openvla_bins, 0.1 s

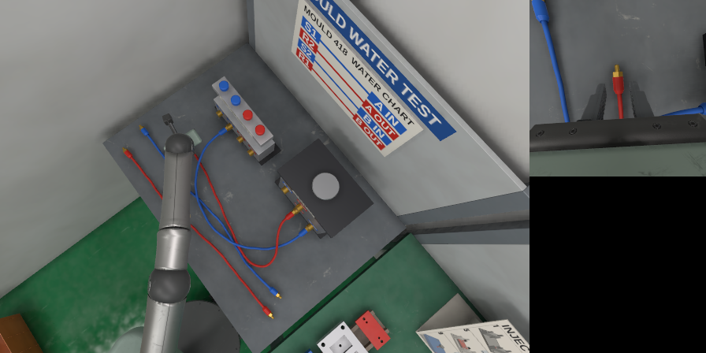R -272 -117 1130, -15 -16 98, 85 -53 4, 32. Camera 1137, 1 -20 -98

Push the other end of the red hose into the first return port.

128 127 132 128 128 128 75
